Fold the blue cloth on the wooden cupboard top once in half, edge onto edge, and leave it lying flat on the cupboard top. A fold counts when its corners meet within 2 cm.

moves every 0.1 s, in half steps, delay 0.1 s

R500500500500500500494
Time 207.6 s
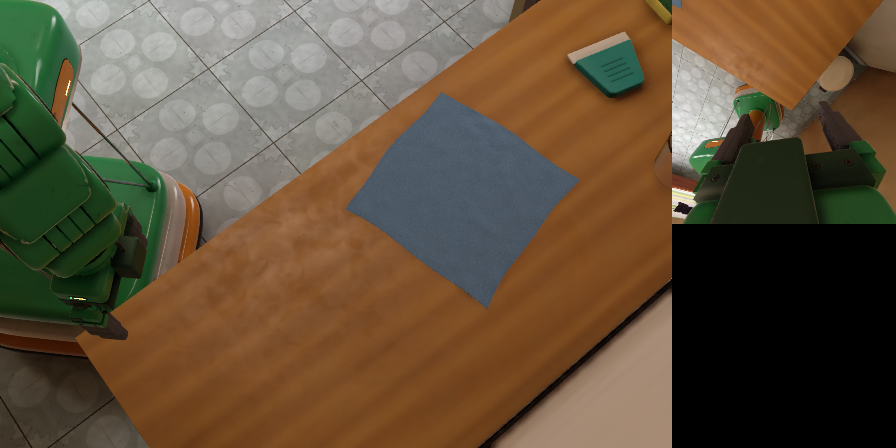C569 R442703315500600500487500401094e402600358

R506500502
R515500506500496500493
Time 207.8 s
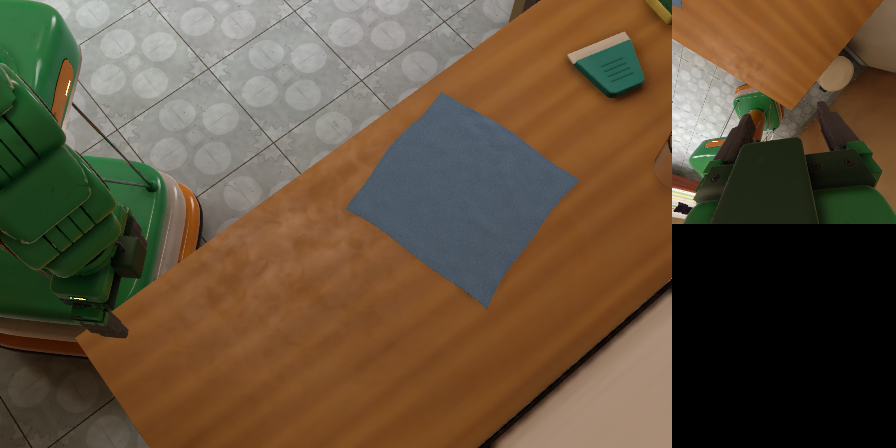C569 R443703315500600500487500401088e403600358

R529500510500492500500
R543502515501490498494
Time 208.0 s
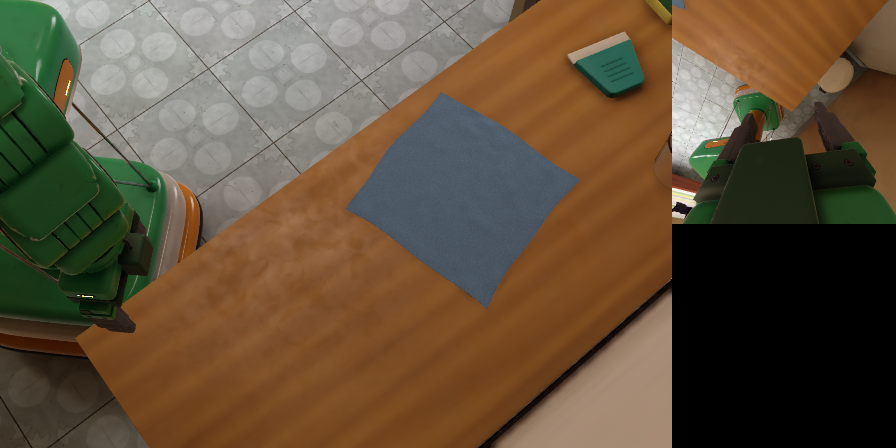C569 R446703316500600499490499400083e405601358

R558508521501486498500
R576512528501482498494
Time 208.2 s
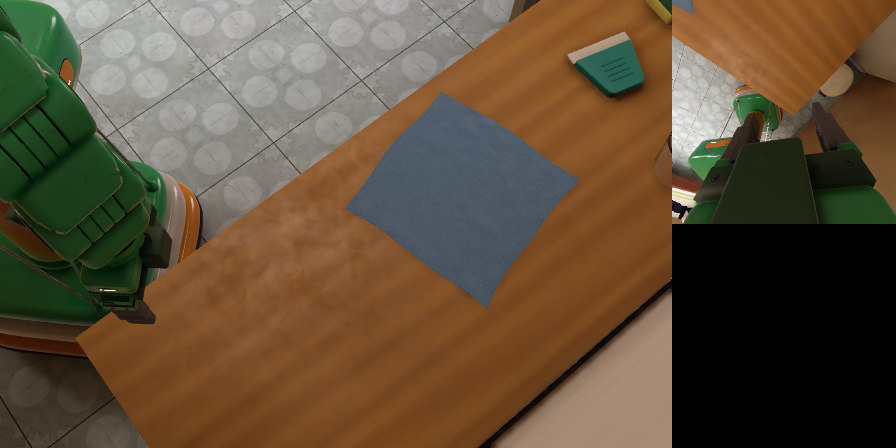C569 R452704318500600500496500400077e409602358

R585516532501480498500
R591520534499480497495
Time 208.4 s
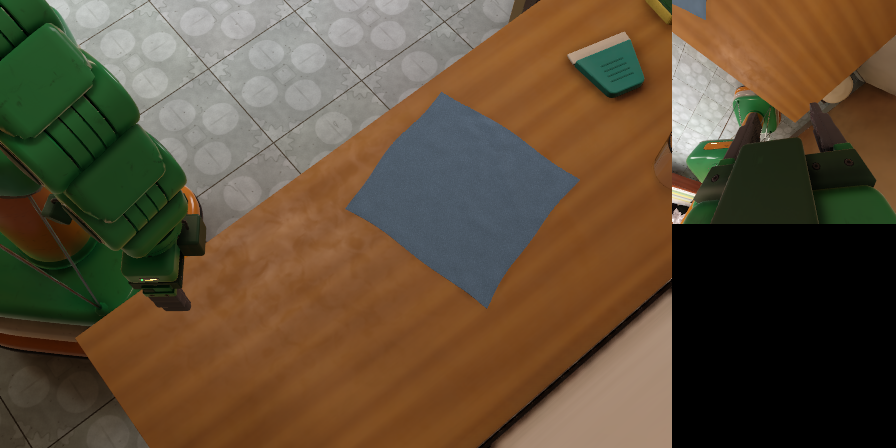C569 R461705322500600501503501400071e416604359

R594524533501480496500
R595526531501478496494
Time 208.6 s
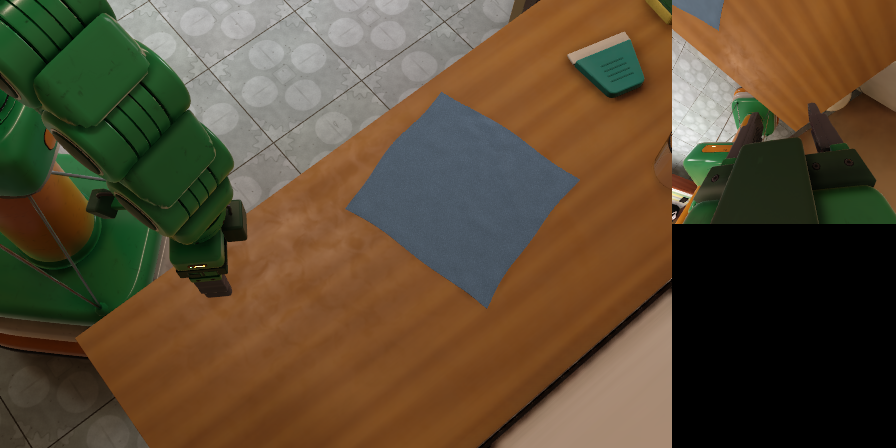C569 R472708326501600501511501401066e423607360

R592528532501478496500
R592530532501480496495
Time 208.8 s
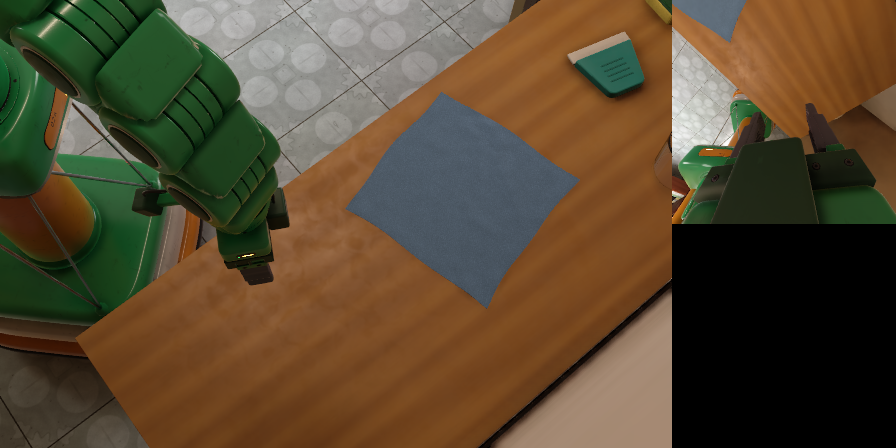C569 R482711329502600501519501402060e431610360

R592530532501480496500
R592534532499480497494
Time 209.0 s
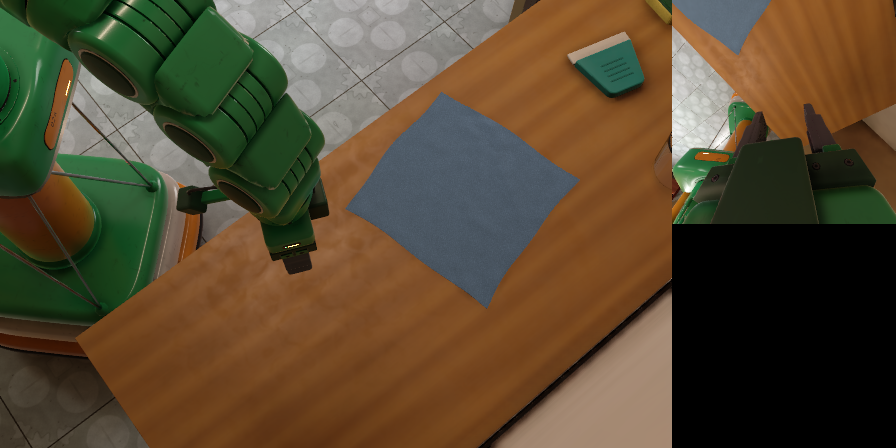C569 R492714333502600502527501404055e439614361

R592538532499480497500
R593534530501480496494
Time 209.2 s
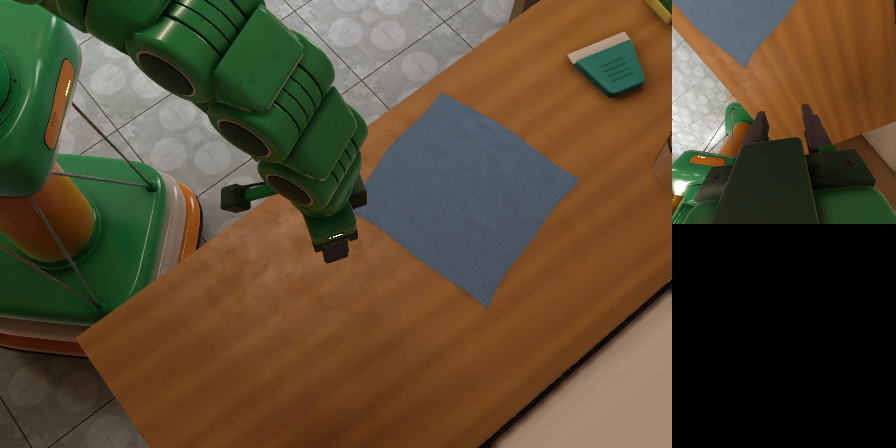C569 R502718337502600502534501406049e447619362

R590538531501478496500
R590540531499478494497
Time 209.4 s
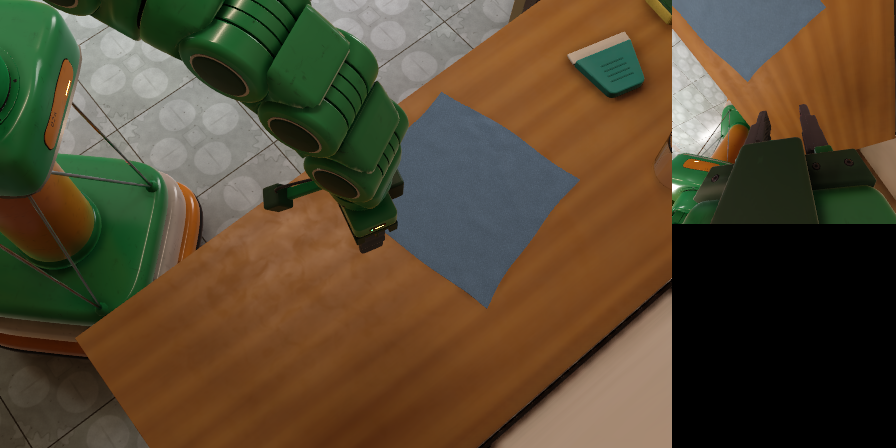C569 R512722340503600503542502409043e455624363

R589542533501480496500
R590544531501480496500
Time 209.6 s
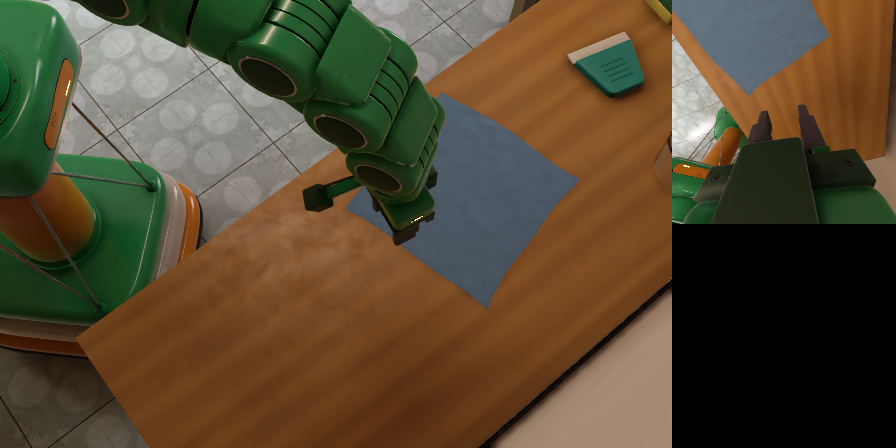C569 R522727344503600503549502413040e463631365

R589544530501480496500
R587546529501480496500
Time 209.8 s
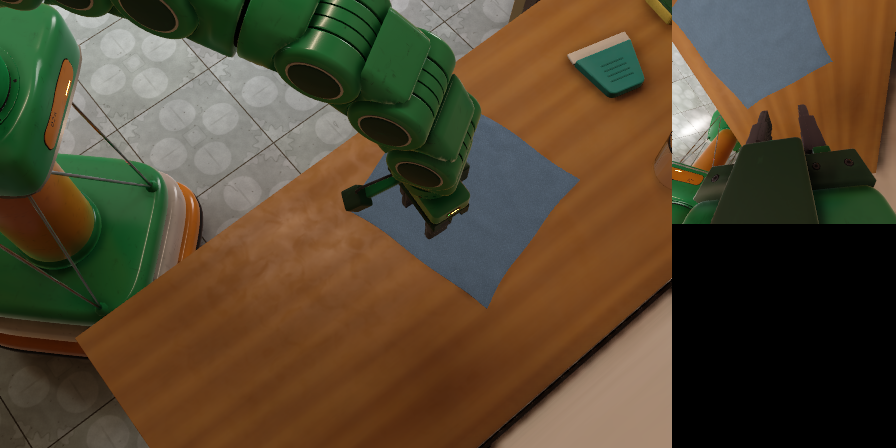C569 R532732347503600504555502417040e471638366

R586548530501480496500
R586550530502480494500
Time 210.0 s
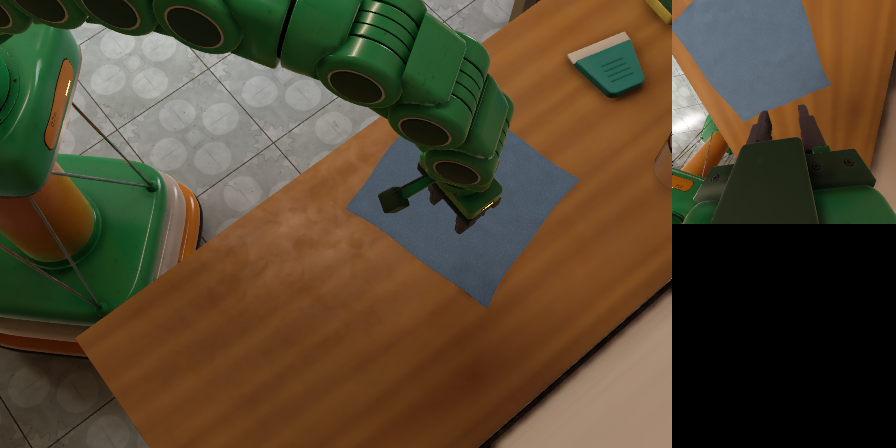C569 R541737351503600505562502421040e479646367

R579552526502480494500
R572548523499482494500
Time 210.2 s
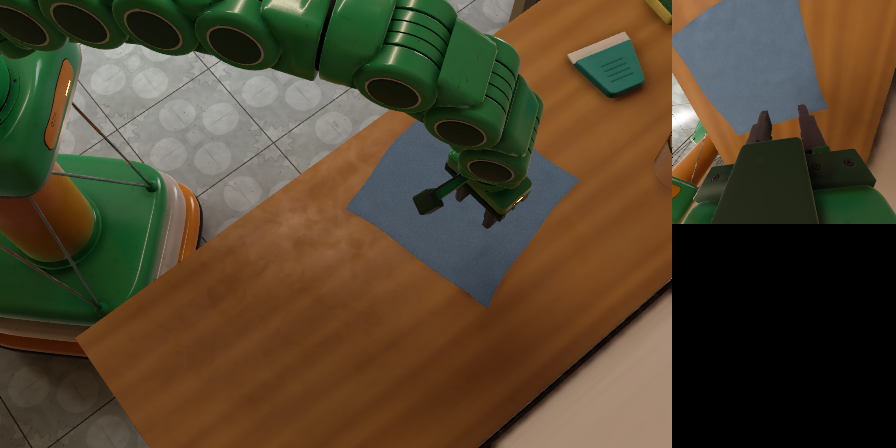C569 R550743354504600506568502426040e485655368

R566546521501484496500
R557542520501486496500
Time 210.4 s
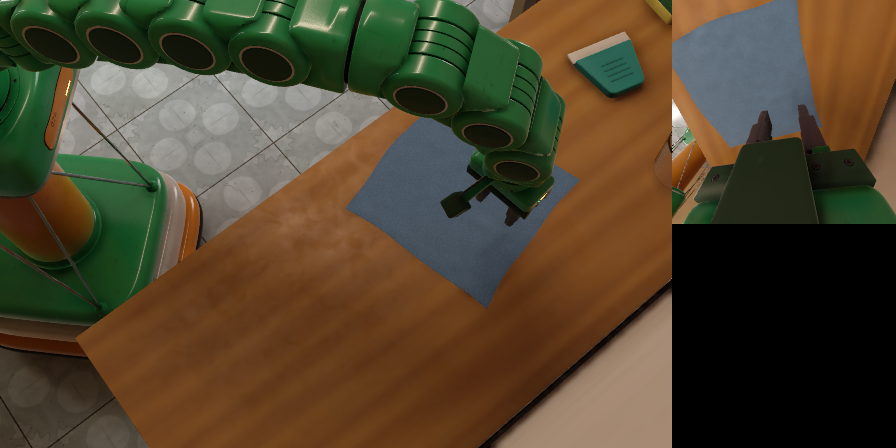C569 R557748357504600506572502431040e491664369

R549540517501490496500e534566514
R543542515499490497500e533570516
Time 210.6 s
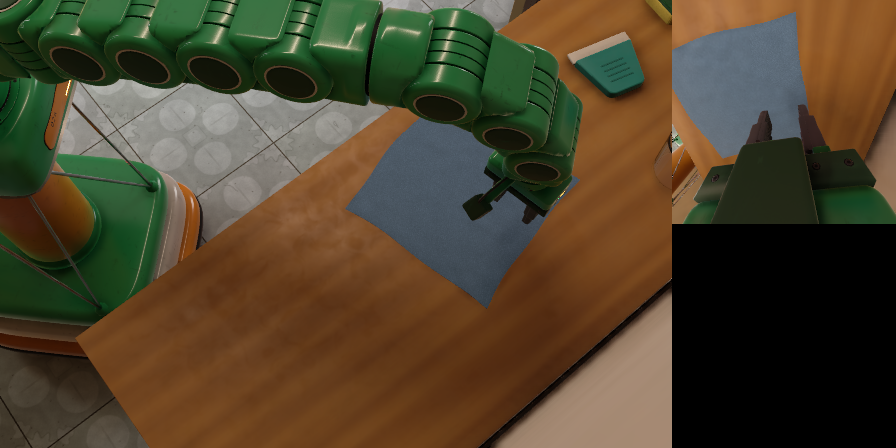C569 R563752359504600507575501434040e495673370

R539540510499492494500e525564510
R533546508499494494500
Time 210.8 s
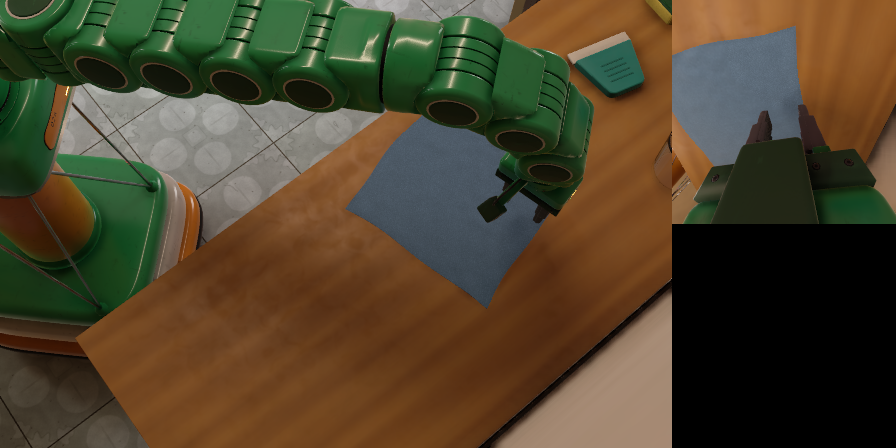C569 R567757360505600507577500436040e498681371

R521536505499496497500
R511526502500498500500
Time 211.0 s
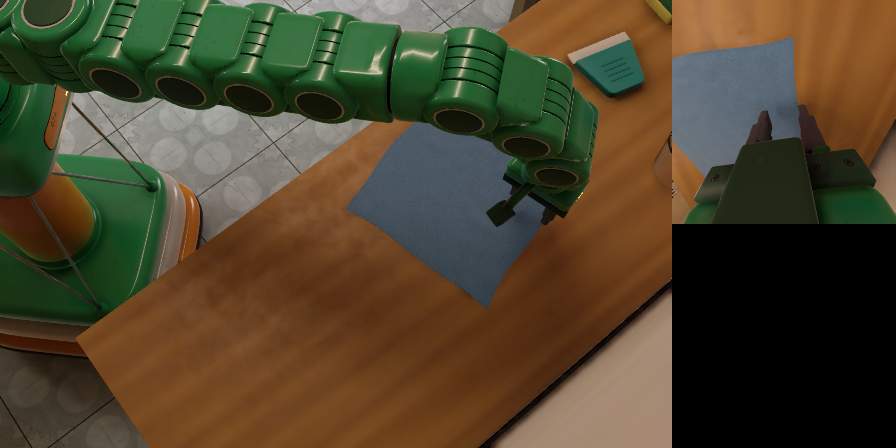C569 R569761361506600507578500438040e500688372

R503512499
R501504498
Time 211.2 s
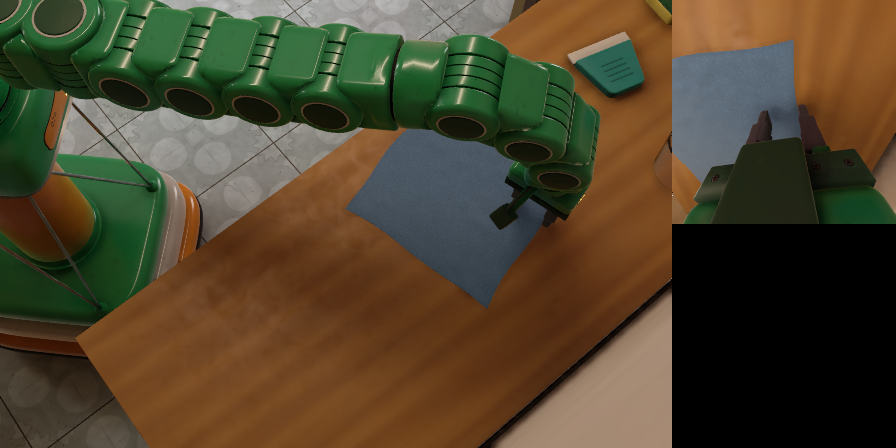C569 R570763361505600507578500438040e500690372

hold
hold
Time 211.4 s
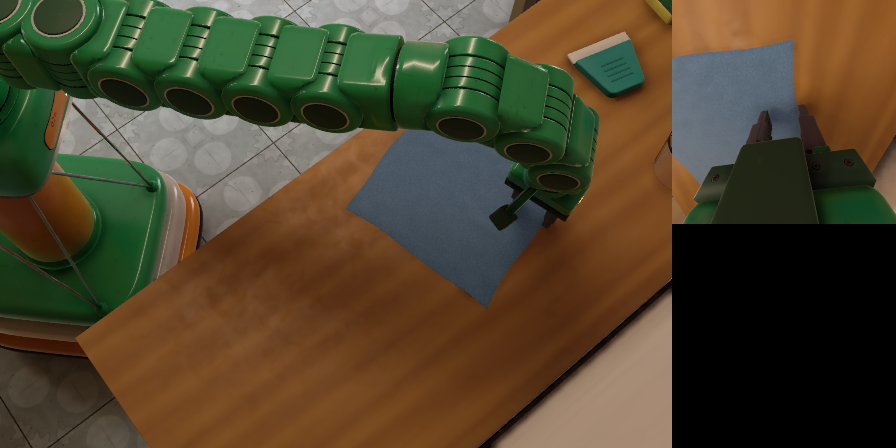C569 R570763361506600507578500438040e500690371

hold
R503502499
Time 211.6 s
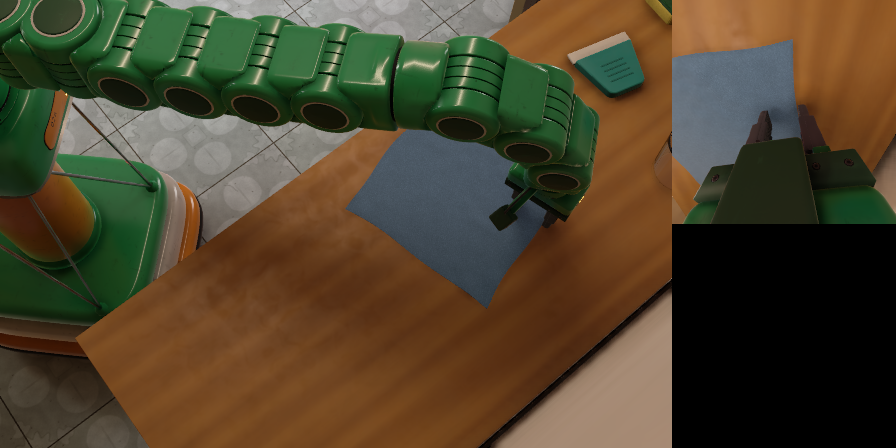C569 R570763361506600507578500438040e500689371

R503506499503500499500
R503510499504500498500
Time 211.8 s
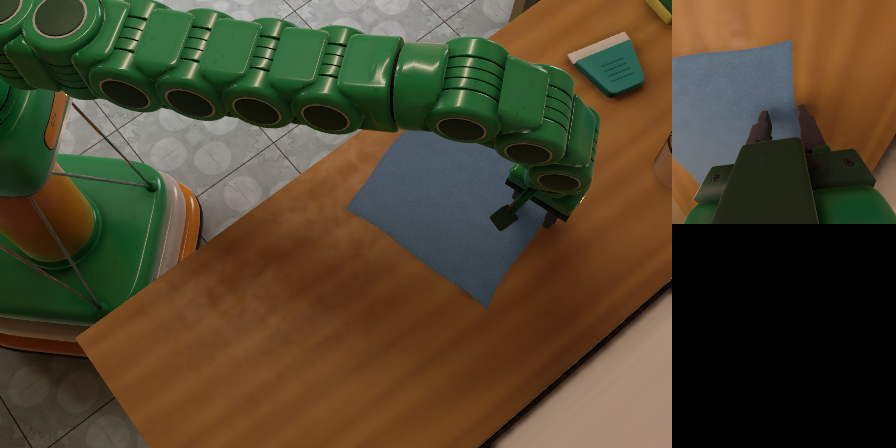C569 R570763361506600508578500438040e500691371

R503512499
R506510499502500497500
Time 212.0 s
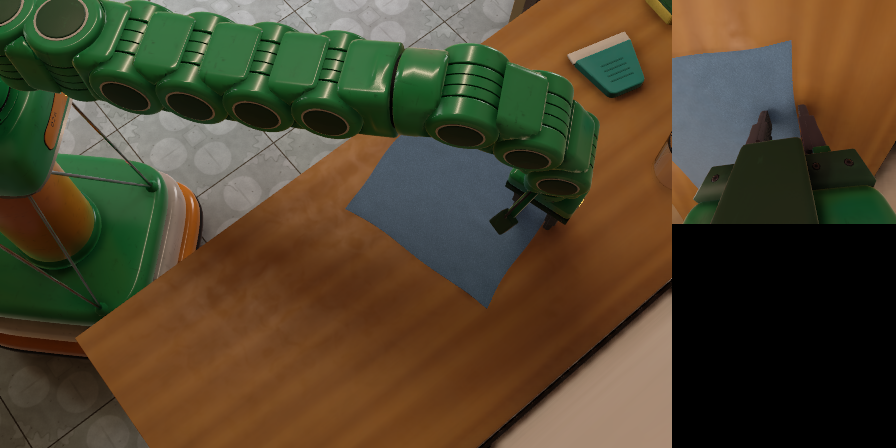C569 R570765361506599509578500438040e500692370

R506510499
R501508498
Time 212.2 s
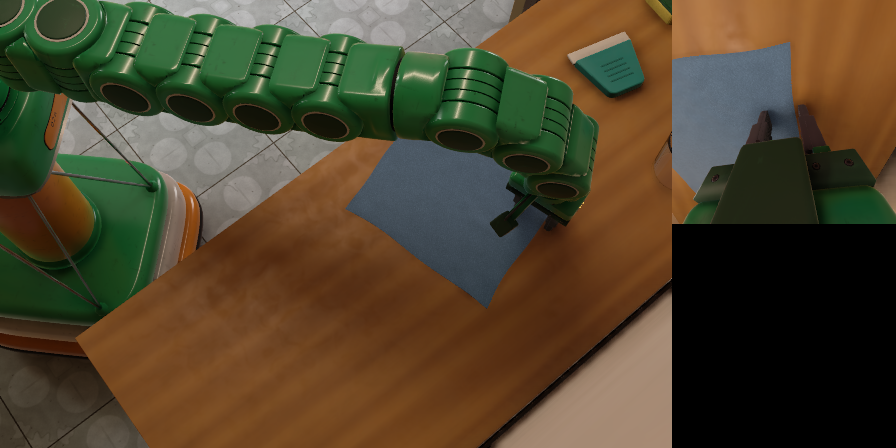C569 R571766361508599509578500438040e500693370

R500510500
R500510500
